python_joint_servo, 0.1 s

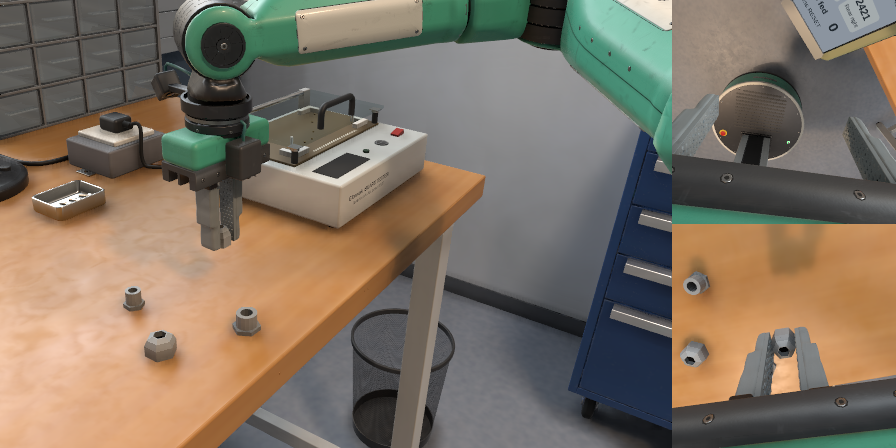R joints 43 103 -49 106 97 -83 -126, 399 -626 74, 0 0 -100, -74 -67 0, 20. L joints 104 6 -76 76 -79 108 -106, 574 -62 281, 0 0 -100, 0 -100 0, 110. Torso joints 556. Camera 444 3 403, -24 -86 -45, -97 24 6
right.servo_j([0.751, 1.793, -0.851, 1.846, 1.702, -1.443, -2.200])
right.gripper.move(0.020)
left.servo_j([1.821, 0.100, -1.318, 1.330, -1.385, 1.893, -1.850])
left.gripper.move(0.110)
torso.move(0.556)

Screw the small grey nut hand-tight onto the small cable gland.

right.servo_j([0.759, 1.626, -0.743, 1.764, 1.607, -1.578, -2.442])
right.gripper.move(0.000)
left.servo_j([1.821, 0.101, -1.318, 1.332, -1.385, 1.893, -1.848])
